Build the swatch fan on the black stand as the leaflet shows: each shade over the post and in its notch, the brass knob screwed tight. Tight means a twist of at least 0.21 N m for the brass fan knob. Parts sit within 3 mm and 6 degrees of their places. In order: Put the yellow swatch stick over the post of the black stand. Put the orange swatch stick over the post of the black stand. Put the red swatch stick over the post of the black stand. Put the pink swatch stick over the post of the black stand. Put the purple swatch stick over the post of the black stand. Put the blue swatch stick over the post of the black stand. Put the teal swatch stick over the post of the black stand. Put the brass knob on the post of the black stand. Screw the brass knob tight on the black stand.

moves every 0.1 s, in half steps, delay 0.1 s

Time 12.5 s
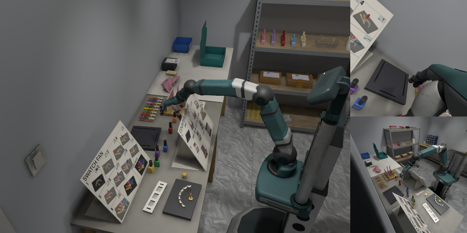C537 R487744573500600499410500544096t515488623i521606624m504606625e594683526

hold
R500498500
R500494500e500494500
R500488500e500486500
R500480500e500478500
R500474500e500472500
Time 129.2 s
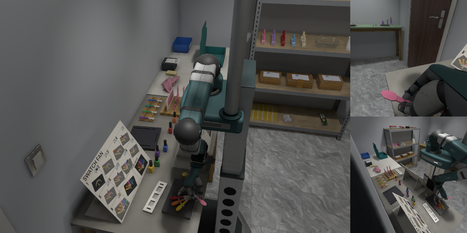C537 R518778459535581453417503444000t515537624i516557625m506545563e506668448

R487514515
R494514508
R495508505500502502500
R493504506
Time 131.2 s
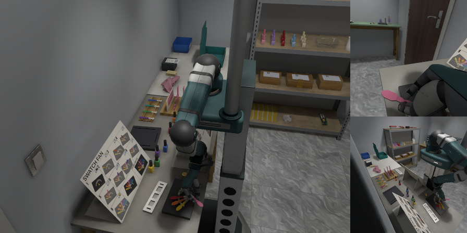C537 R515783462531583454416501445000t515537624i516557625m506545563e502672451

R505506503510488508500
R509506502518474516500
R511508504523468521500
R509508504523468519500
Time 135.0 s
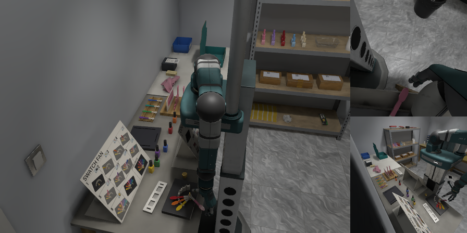C537 R522785459458581541556559442096t515488623i521605624m504607625e524637442

R485510516
R482504519
R482500519
R488496511
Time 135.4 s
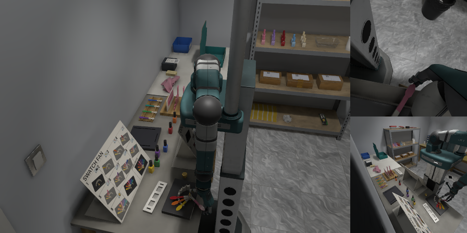C537 R519787463456580542558560446096t515488623i521605624m504607625e522640442

R495494503
R500488500
R502480500
R501470498500504500500m500499500
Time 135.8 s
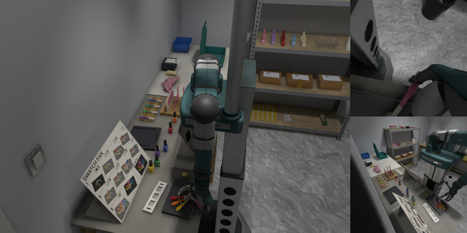C537 R518785463456580542558560446096t515488623i521606624m504607625e520639442

R499466494500510500500
R493476489500524500500
R488490484500540500500
R477494481500558500500
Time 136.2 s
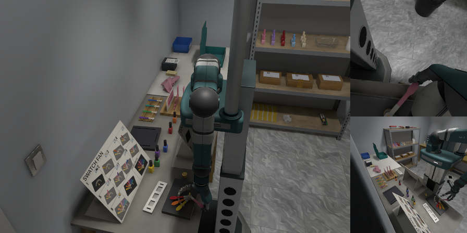C537 R517779462462580547551560438096t515488623i521606624m504606625e519633443

R469492481500572500500
R463490484500578500500
R461492491500578500500
R460492497500578500500
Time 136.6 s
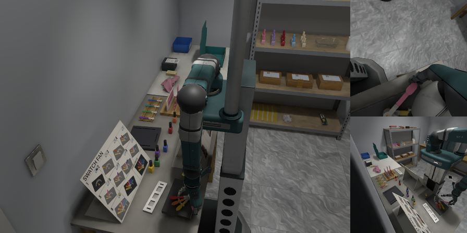C537 R511778459491580560512560421096t515488623i521606624m504606625e509630445

R459494501500580500500
R461496509500578500500
R462498515500578500500
R466500520498578500500
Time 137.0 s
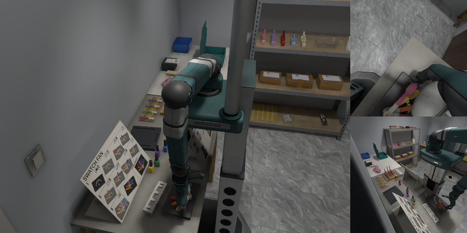C537 R504777459526580555466561428096t515488623i521606624m504606625e497629449

R469500526498578500500
R474500529500578500500
R479500532500580500500
R484498537500580500500
